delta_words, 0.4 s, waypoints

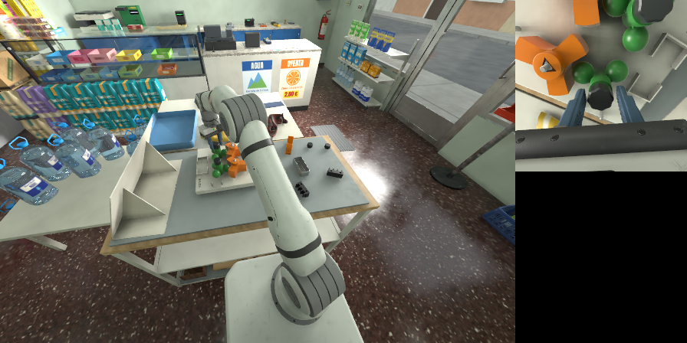R -207 550 672, 0 100 0, -73 0 -68, 42. Base. Camera 678, 0 74 67, 100 0 0

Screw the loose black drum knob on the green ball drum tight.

R right 1 ccw 22 close 1 B500500500
